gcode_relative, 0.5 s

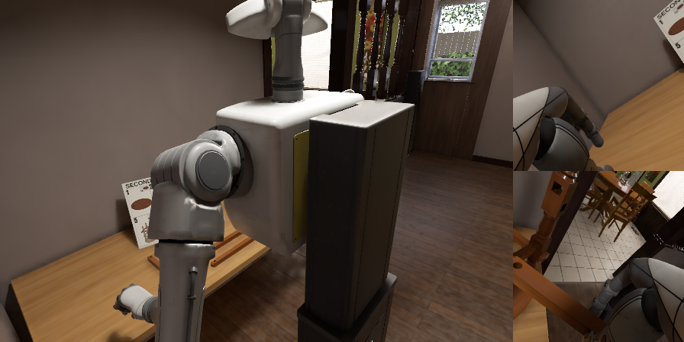R 429 -863 962, 0 1 -100, 75 -67 -1, 14, tips 16 34 134, 25 65 135, 7 65 134, -11 64 131. L 424 285 703, 56 15 -82, -79 -21 -58, 13, tips 15 -30 134, 17 -72 135, 7 -47 80, -11 -43 71. Base. Camera -326 483 1411, 65 -66 -39, -73 -69 -4

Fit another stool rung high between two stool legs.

T1 G91 G1 X20.6 Y14.1 Z4.9 A0.0 B0.0 C0.0 S0.5
